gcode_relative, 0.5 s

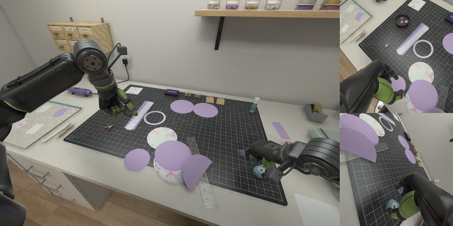R 466 -181 63, 9 -13 -99, 79 61 0, 37, tips 15 11 125, 15 83 126, 6 43 74, -10 40 66, -21 39 60. L 446 280 207, 9 -58 -81, -30 -79 54, 17, tips 15 -24 124, 15 -70 125, 7 -43 74, -10 -40 66, -21 -39 59. Camera 104 26 514, 76 24 -61, 30 -95 0

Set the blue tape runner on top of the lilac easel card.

T1 G91 G1 X3.9 Y-10.6 Z-0.3 A-15.7 B-11.4 C2.4 S37.2
T2 G91 G1 X0.0 Y0.0 Z0.0 A0.0 B0.0 C0.0 S16.9
